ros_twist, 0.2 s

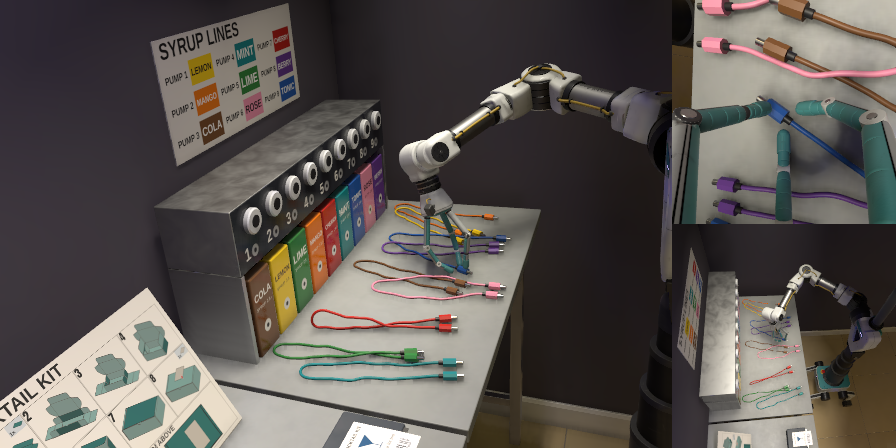R 503 -157 898, -35 14 -93, 86 -34 -38, 29, tips 0 -22 199, 18 11 199, -18 10 199. Base. Camera 143 1255 1681, 40 -82 -41, -91 -39 -10

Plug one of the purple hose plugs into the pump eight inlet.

twist: {linear: {x: -0.024, y: 0.012, z: -0.001}, angular: {x: 0.00, y: 0.00, z: 0.00}}
gripper: {position: 0.029}
thumb: {thumb_x: 0.000, thumb_y: 0.000, thumb_z: 0.000}
index: {index_x: 0.000, index_y: 0.000, index_z: 0.000}
middle: {middle_x: 0.000, middle_y: 0.000, middle_z: 0.000}
cmd_vel: {linear: {x: 0.000, y: 0.000}, angular: {z: 0.00}}
